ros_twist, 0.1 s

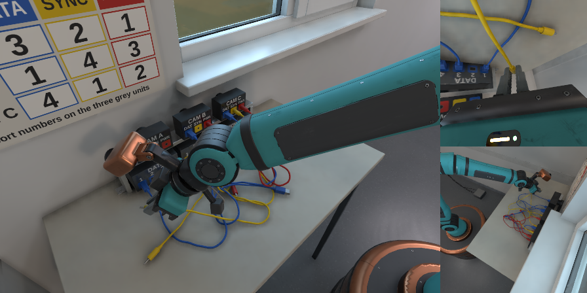R 470 695 69, 31 61 -73, -89 45 0, 11. Camera 131 655 506, 70 -26 -66, -37 -93 -3

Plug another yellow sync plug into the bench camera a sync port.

twist: {linear: {x: 0.036, y: -0.025, z: 0.089}, angular: {x: 0.02, y: -0.01, z: -0.75}}
gripper: {position: 0.000}
